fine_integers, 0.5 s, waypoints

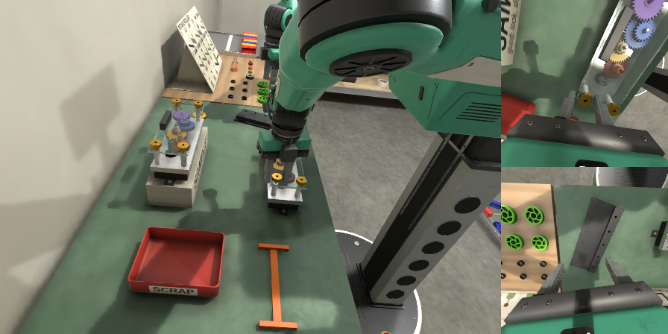R 431 -367 155, 0 0 -100, -21 98 0, 80. L 419 112 102, 1 0 -100, -97 -24 -1, 36. Base. Camera 519 657 552, -5 -79 -62, -99 -2 10
43106,-36687,15536,-3310,31210,57,7967,41910,11217,10240,-24724,19260,-32,3560,0,0,0

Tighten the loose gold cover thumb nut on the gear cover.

43115,-36629,15560,-3308,31211,41,7967,41819,11415,10115,-30759,6180,-47,3560,-3,-6,1
